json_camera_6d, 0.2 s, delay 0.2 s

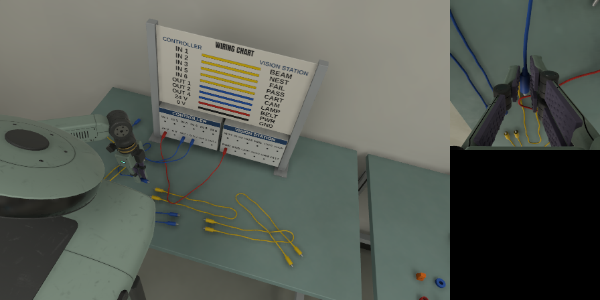R -307 94 1153, 6 70 71, 33 -69 65, 12. Base. Camera 1041, 12 -65 -75
{"arm": {"position": [-0.307, 0.094, 1.153], "rotation": [-0.941, -0.202, 0.271, 0.334, -0.686, 0.647], "gripper": 0.012}, "base": [0.000, 0.000, 0.000]}

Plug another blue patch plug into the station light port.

{"arm": {"position": [-0.242, 0.094, 1.161], "rotation": [-0.523, -0.561, 0.642, 0.852, -0.324, 0.411], "gripper": 0.000}, "base": [0.000, 0.000, 0.000]}
